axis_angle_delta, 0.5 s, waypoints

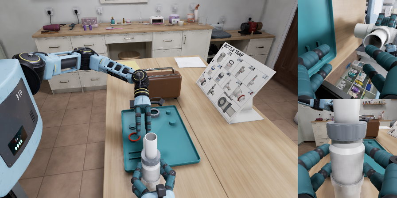R 452 -81 140, -2 100 0, 100 2 -1, 46, tips 19 -32 130, 19 31 131, -19 31 131, -19 -32 131. L 453 106 119, -6 -85 -52, -1 -52 85, 54, tips 19 35 131, 19 -35 131, -19 -35 131, -19 35 131. Base. Camera 398 -419 608, 12 83 -55, 99 -15 -1

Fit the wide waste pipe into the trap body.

right position: 0.0 0.0 0.0; rotation: 0.97 -0.12 -0.20 0.1; gripper: 3.2; thumb: 0.0 2.3 -0.6; index: 0.0 -3.4 -1.4; middle: 0.0 -3.4 -1.4; ring: 0.0 3.5 -1.3
left position: -1.4 3.0 -2.2; rotation: 1.00 0.02 0.08 24.2; gripper: 5.4; thumb: 0.0 0.0 0.0; index: 0.0 -0.1 0.0; middle: 0.0 0.0 0.0; ring: 0.0 0.0 0.0
base: 0.0 0.0 0.0
